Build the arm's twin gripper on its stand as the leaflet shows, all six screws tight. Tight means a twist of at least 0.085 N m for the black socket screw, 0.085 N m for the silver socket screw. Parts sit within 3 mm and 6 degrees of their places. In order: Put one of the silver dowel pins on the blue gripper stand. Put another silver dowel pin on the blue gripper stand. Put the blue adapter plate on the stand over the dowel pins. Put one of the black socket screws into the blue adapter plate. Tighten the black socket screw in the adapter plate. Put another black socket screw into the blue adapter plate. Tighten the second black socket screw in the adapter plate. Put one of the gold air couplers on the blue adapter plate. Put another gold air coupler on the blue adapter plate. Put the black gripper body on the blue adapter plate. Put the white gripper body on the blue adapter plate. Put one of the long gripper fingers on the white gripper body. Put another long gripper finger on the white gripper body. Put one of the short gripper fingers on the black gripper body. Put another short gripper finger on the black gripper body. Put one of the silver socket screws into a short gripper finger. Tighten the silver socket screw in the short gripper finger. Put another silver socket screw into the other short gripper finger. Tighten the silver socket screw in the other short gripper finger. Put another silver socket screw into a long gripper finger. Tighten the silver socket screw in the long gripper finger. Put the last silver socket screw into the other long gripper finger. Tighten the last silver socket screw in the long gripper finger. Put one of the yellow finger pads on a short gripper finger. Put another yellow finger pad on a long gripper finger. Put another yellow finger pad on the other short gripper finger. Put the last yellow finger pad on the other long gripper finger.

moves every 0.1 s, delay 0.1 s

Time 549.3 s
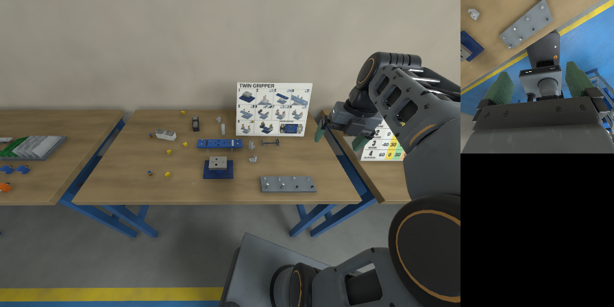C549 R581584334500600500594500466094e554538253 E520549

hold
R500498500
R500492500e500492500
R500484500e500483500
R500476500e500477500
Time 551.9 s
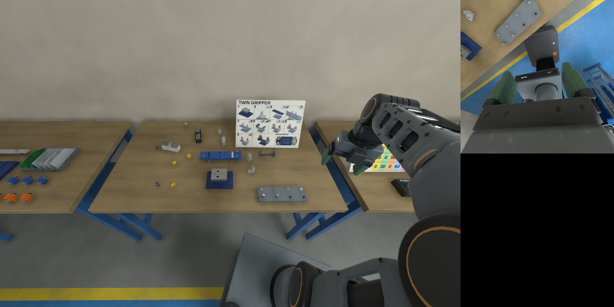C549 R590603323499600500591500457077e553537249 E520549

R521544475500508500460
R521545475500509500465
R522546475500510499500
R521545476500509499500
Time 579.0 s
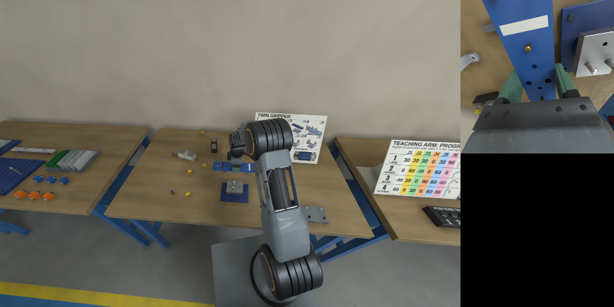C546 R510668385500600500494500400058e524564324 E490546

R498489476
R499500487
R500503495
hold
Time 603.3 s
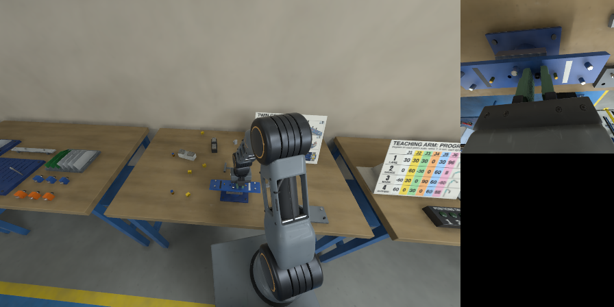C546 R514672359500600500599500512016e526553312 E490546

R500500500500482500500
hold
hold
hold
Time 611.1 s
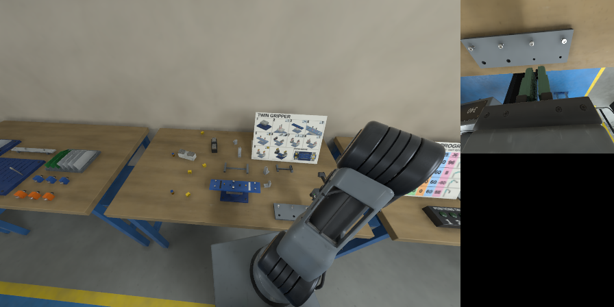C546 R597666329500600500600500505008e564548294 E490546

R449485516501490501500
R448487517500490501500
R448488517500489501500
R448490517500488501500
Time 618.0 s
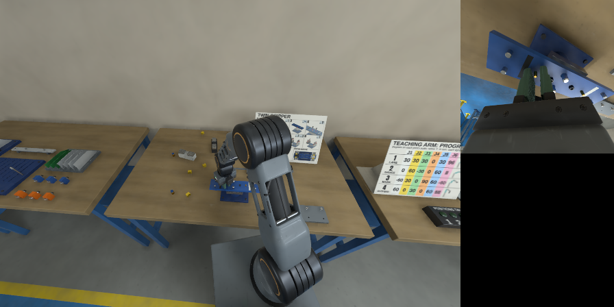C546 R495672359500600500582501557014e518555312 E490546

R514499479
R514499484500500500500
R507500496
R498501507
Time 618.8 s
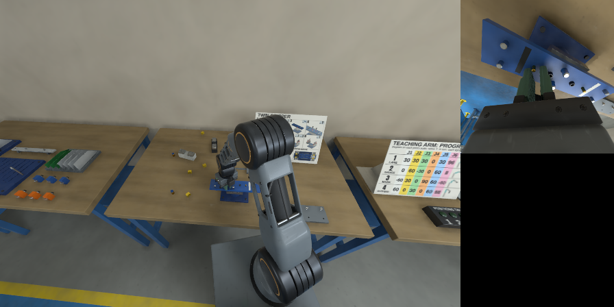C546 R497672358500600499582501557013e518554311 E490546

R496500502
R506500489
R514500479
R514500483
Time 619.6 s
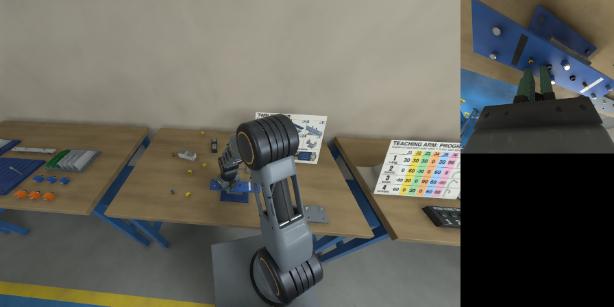C546 R499672355500600499582501557013e519553310 E490546

R492500516
R493500510
R496500502
R504499491
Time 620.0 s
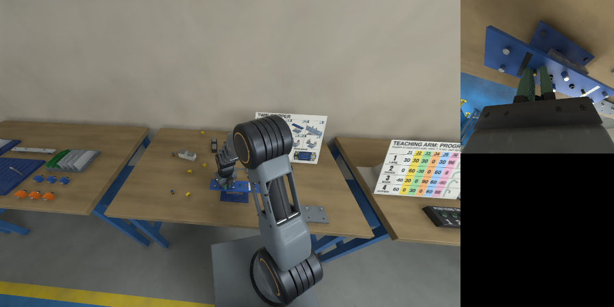C546 R496672358500600499582501557014e518555312 E490546

R512498482
R512498486
R507499497
R500501505
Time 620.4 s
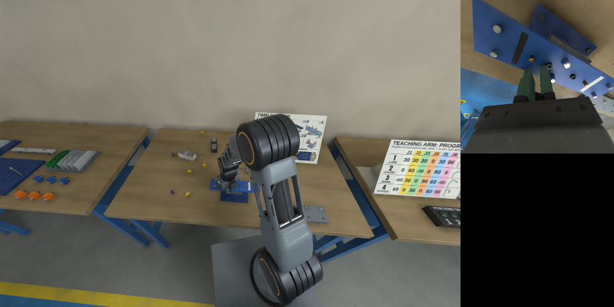C546 R499672353499600500582501557013e519552309 E490546

R498501508
R496501509
R495501511
R495501512
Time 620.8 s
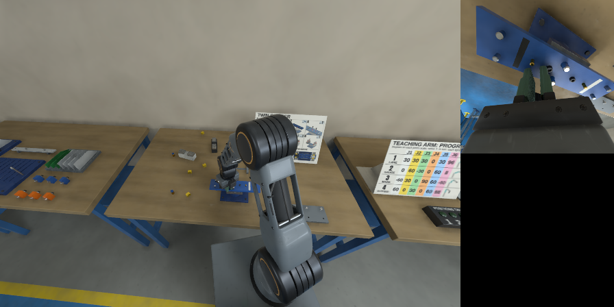C546 R498672356500600499582501557013e519553310 E490546

R495501511
R495501512
R495501512
hold
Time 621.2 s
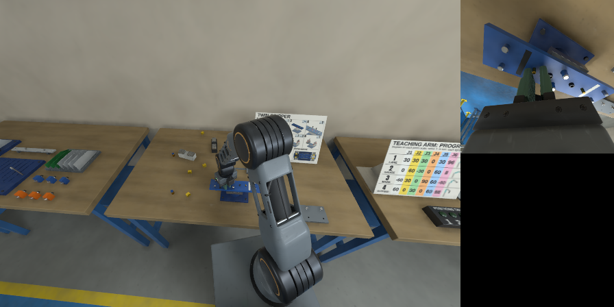C546 R496672358500600498582501557013e518555312 E490546

R498501507
hold
hold
R497501504
R495499503
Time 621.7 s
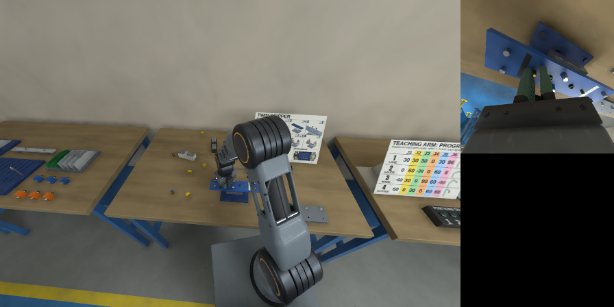C546 R496672359500600498583501556013e517555313 E490546

R495493503
R499488500500498500500
R505487499500490500500
R510491500500480500500
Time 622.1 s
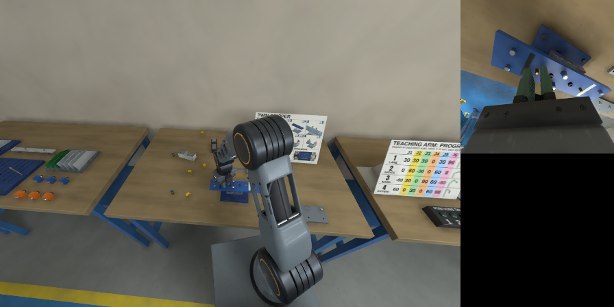C546 R495669359500600499581500559014e518554311 E490546

R514497501500472500500
R515501501500470500500
R511506501500479500500
R505510500500490500500
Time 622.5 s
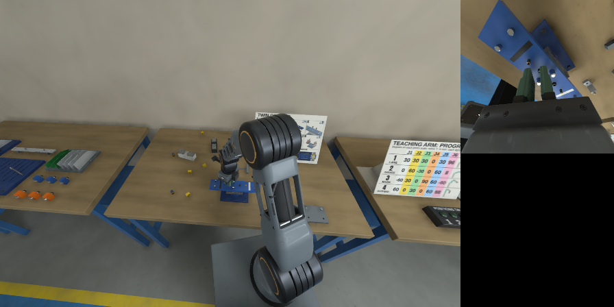C546 R500668360500600499553501585014e521552310 E490546

R502511500
R500510501
R500506500
R500502500
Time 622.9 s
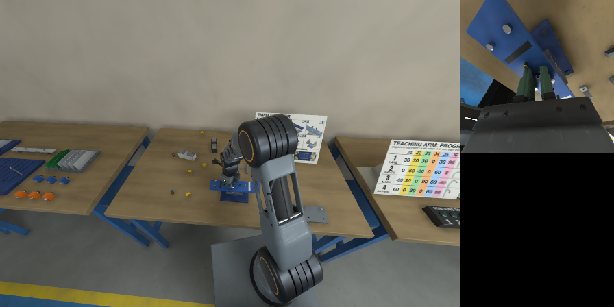C546 R501672360500600499549501587014e520554312 E490546

R500500500
hold
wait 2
R500500500500500500486
hold
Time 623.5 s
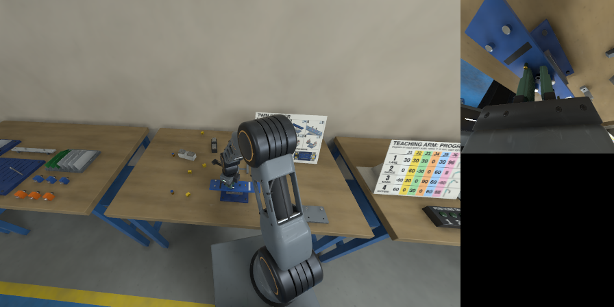C546 R501672360500600499549501587014e520555312 E490546

hold
hold
hold
hold
R500500499500504500500
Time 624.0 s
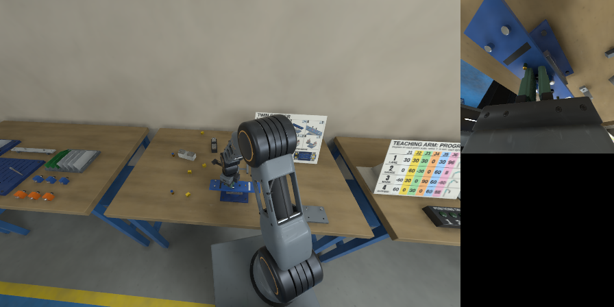C546 R501672360500600499549501587009e520555312 E490546

R500500500500513500500
R500500500500521500500
R500500500500523500500
R500500500500523500500
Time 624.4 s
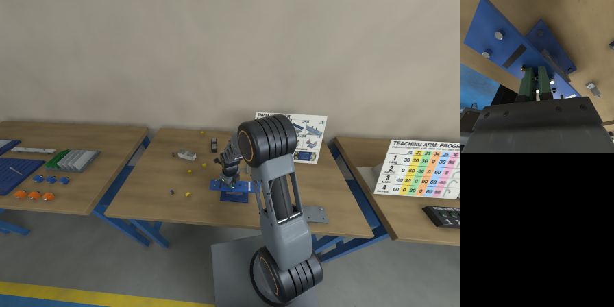C546 R501672360500600500563500578009e520555313 E490546

R500500500500523500500
R500500500500523500500
R501500500500523500500
R500500499499518500500
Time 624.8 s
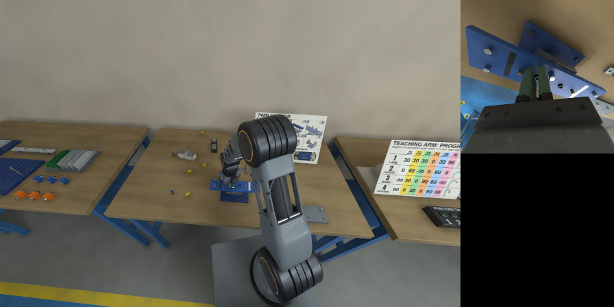C546 R501672360500600500585500553008e520555313 E490546

hold
R500500500500502500500
hold
hold
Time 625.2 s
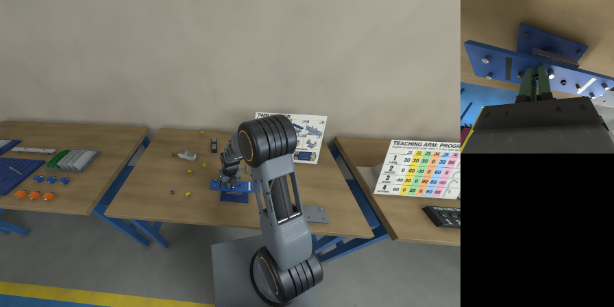C546 R501672360500600500592500539008e520555313 E490546

R500500500500500500510
R500500500500500500505
hold
hold
R500500500500494500500
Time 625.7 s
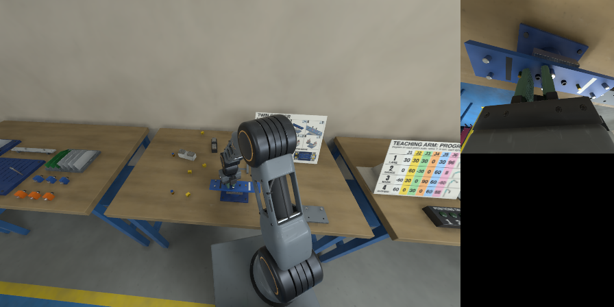C546 R501672360500600500592500539018e520555313 E490546

R500500500500482500500
R499500499500473500500
R499500499500470500500
R500500499500470500500
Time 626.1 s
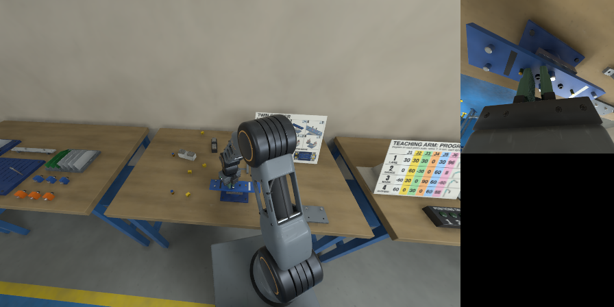C546 R501673360500600499578500563013e520555313 E490546

R500499500500470500500
R499499499500476500500
R499500500500488500500
hold
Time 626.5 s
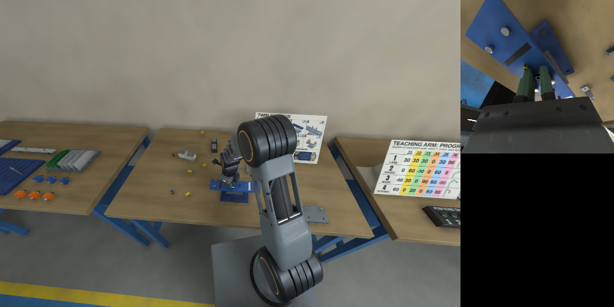C546 R501672360500600499549500587013e520555312 E490546

hold
hold
R501500500500500500487
hold
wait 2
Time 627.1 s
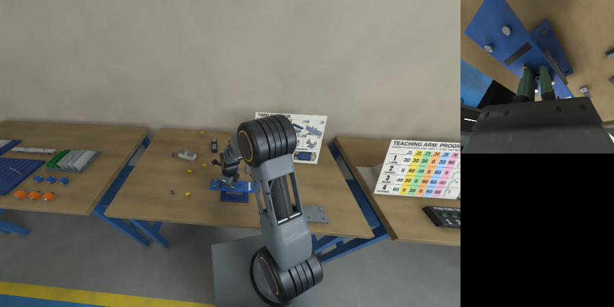C546 R501673360500600499549500587013e520555313 E490546

hold
hold
R499500499500505500500
R500500500500514500500
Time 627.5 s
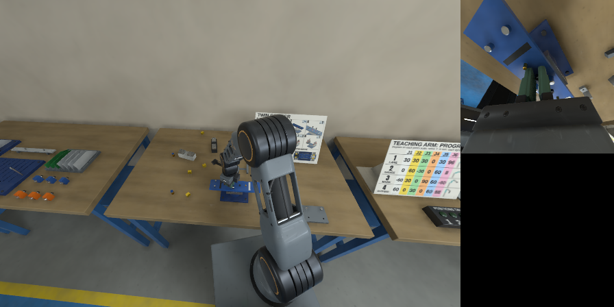C546 R501673360500600499549500587009e520555313 E490546

R500500500500521500500
R500500500500523500500
R500500500500523500500
R500500500500522501500
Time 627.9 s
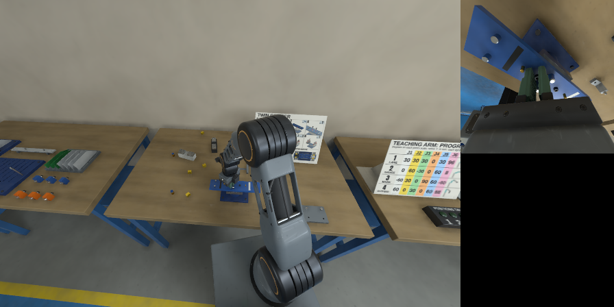C546 R501673360500600500569500572009e520555313 E490546

R500500500500523501500
R500500499500523500500
R500500499500518500500
R500500500499509500500
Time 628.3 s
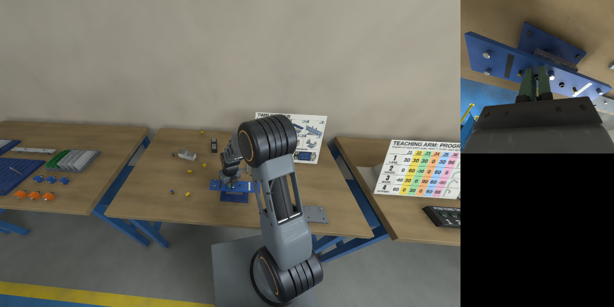C546 R501673360500600500589500546008e520555313 E490546

hold
hold
R499500500500500500510
R500500500500500500505
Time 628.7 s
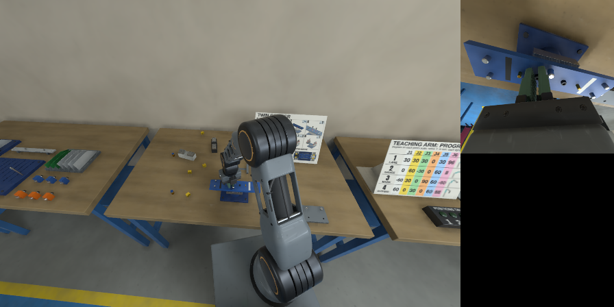C546 R501673360500600499592500539008e520555313 E490546

hold
hold
R500498500
R500489500
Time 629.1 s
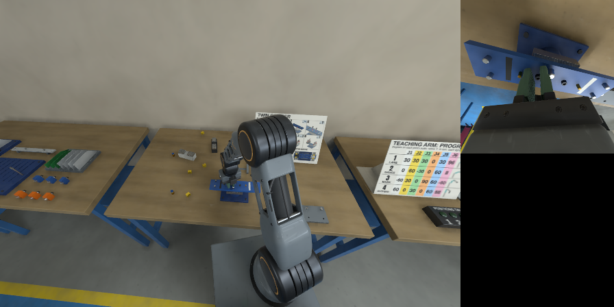C546 R501673360500600499592500539013e520555313 E490546

R498479500
R489475500500499500500
R477478500500498500500
R462485501500497500500
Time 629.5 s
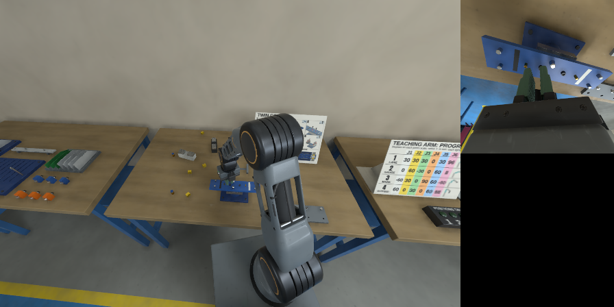C546 R498664360500600499592500540013e521552309 E490546

R452490501500497500500
R447496501500496500500
R446499501500496500500
R446502501500495501500
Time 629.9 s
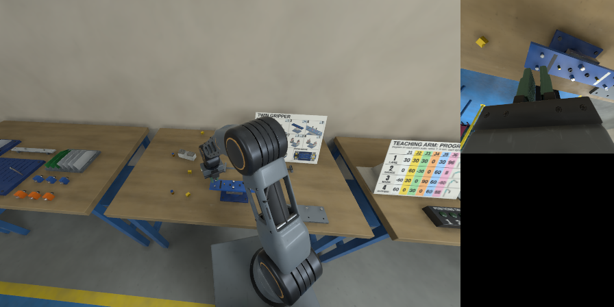C546 R478661361501600500590500544013e514553307 E490546

R447504501500495501500
R447507502500495501500
R448508502500495500500
R448510502500495500500
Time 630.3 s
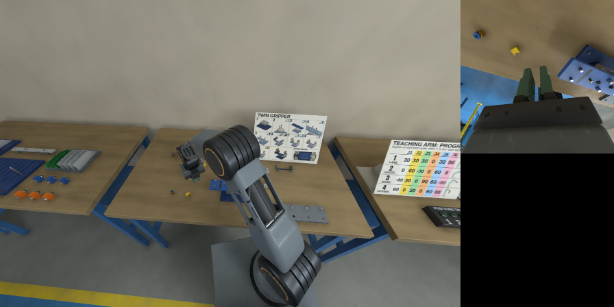C546 R456663361500600499586500550013e502561310 E490546

R449511501500495501500
R449514501500496501500
R450516502500496501500
R453521502500496500500
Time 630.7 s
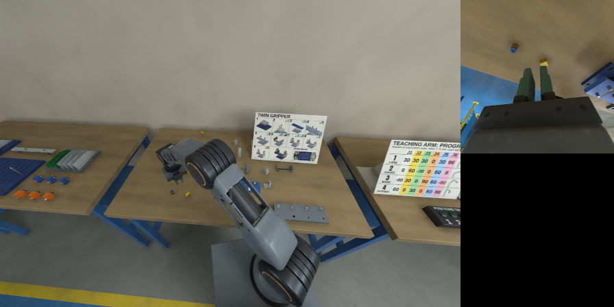C546 R434668362501600499583500556013e490573312 E490546

R457525502500497501500
R470526501501498501500
R485522501
R495513501500499501500
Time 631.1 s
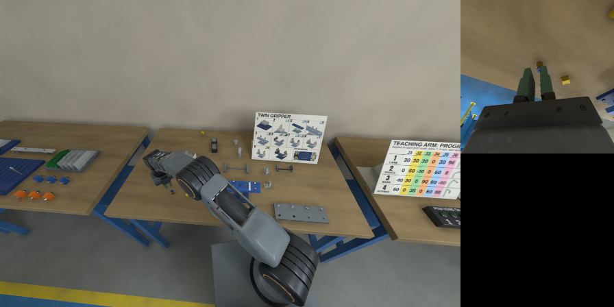C546 R419678362501600500580500559013e480591314 E490546

R499505501
R500501501500500500500
R501500500
hold
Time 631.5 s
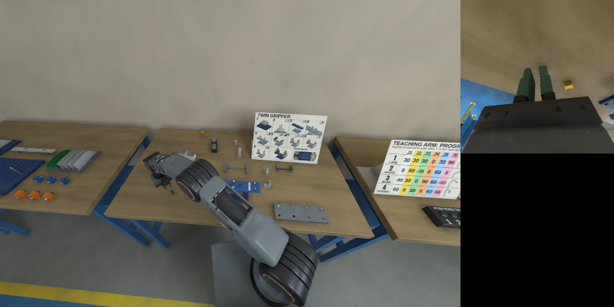C546 R418680362500600499580500560013e479594315 E490546

hold
R500500500500500500525
hold
hold
hold
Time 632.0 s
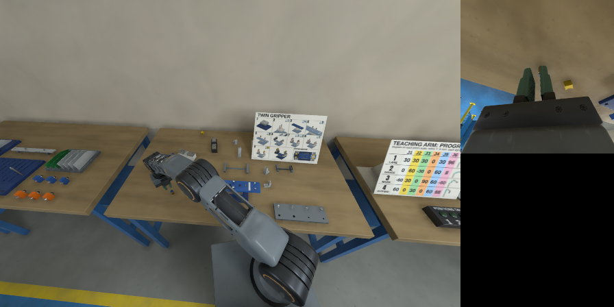C546 R418680362500600499580500560013e479594315 E490546

hold
hold
hold
hold
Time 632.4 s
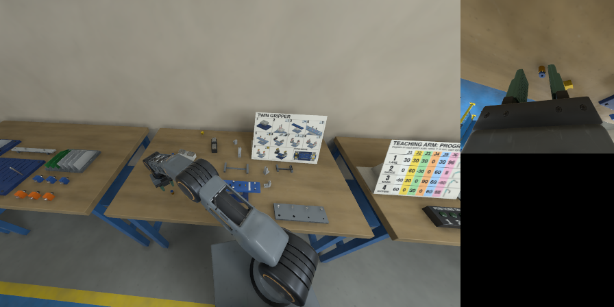C546 R418680362500600500580500560038e479594315 E490546

R501500499
R507505494
R513511490
R512515491
R507515495
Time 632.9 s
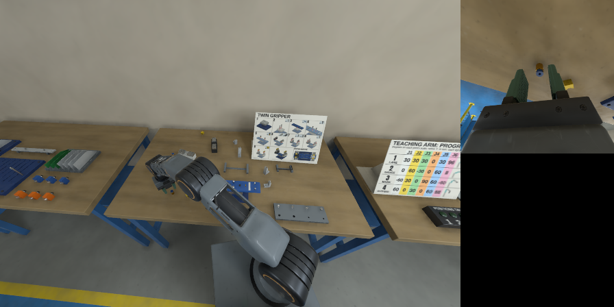C546 R422683359500600500580500560038e479591314 E490546

R503517498
R501516500
R501510500
hold
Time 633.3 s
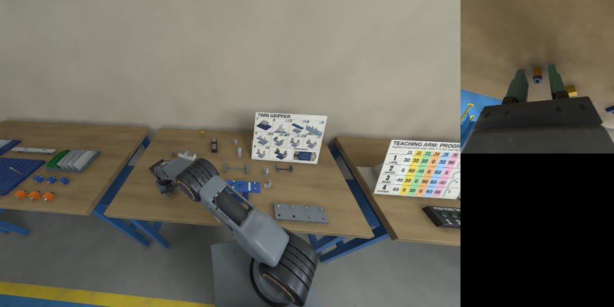C546 R423690359500600499580500560038e479593314 E490546

hold
hold
R500500500500500500462
hold
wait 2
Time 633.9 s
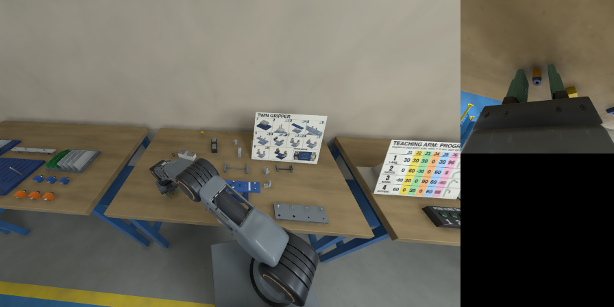C546 R423690358500600499580500560033e479594315 E490546

hold
hold
R500497500
R504487501500501500500
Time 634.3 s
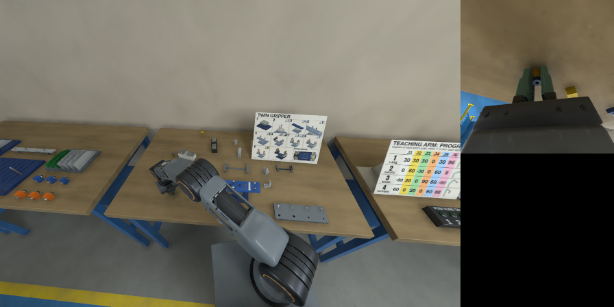C546 R423690358500600499580500560015e479594315 E490546

R511475501500503500500
R527468500500507500500
R540468500500511500500
R549470501500514500500
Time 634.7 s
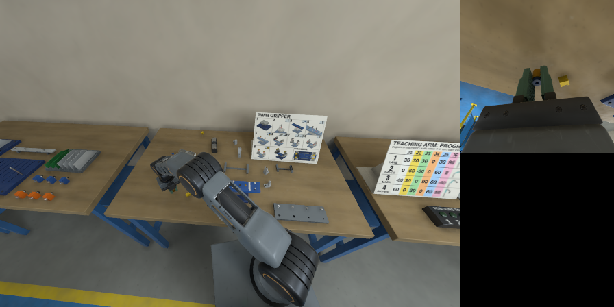C546 R428681359500600500583500556015e483584314 E490546

R552474501500515499500
R554477501499517499500
R554479500499517499500
R556481501500518500500
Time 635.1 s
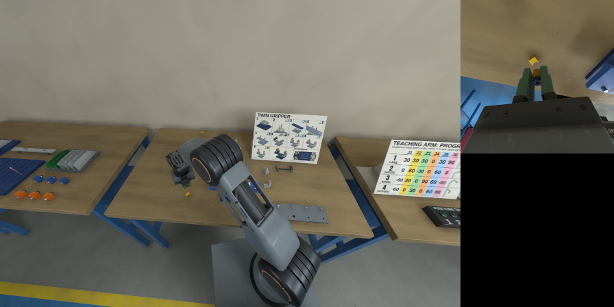C546 R449670359500600500593500537015e495567312 E490546

R557483501500518500500
R557486501500517499500
R557489501500516499500
R555495501499513499500
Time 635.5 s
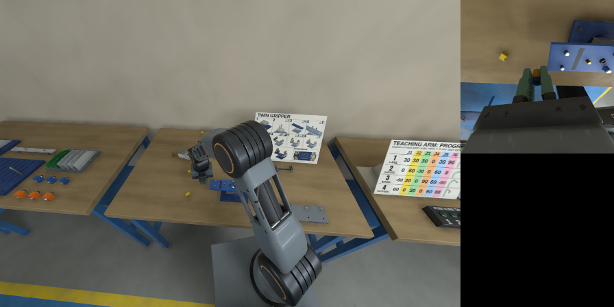C546 R472663359499600500599501512015e509555308 E490546

R551501501499511499500
R535509502500508499500
R518514501
R507511501500502500500
